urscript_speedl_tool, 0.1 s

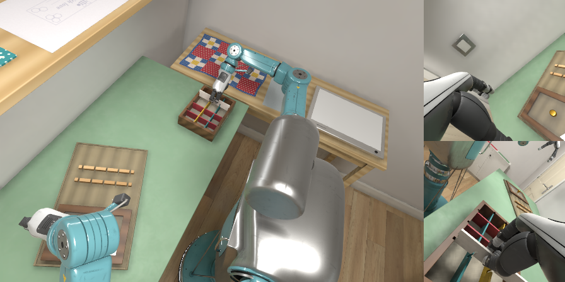R 195 880 837, -3 100 -4, -51 -5 -86, 0, tips 15 38 124, 22 52 125, 4 53 125. L -190 623 154, 0 100 0, 94 0 -34, 96, tips 15 12 123, 21 -106 124, 4 -106 125. Base. Camera 1779, 16 81 56, 98 -19 0

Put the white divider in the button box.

speedl(in_tool([0.000, -0.001, 0.005, 0.00, 0.00, 0.00]), a=5) # right
rq_move(254) # right
set_thumb([0.000, 0.000, 0.000]) # right
set_index([0.000, 0.000, 0.000]) # right
set_middle([0.000, 0.000, 0.000]) # right
speedl(in_tool([0.000, 0.000, 0.000, 0.00, 0.00, 0.00]), a=5) # left
rq_move(0) # left
set_thumb([0.000, 0.000, 0.000]) # left
set_index([0.000, 0.000, 0.000]) # left
set_middle([0.000, 0.000, 0.000]) # left
set_base([0.000, 0.000, 0.00])
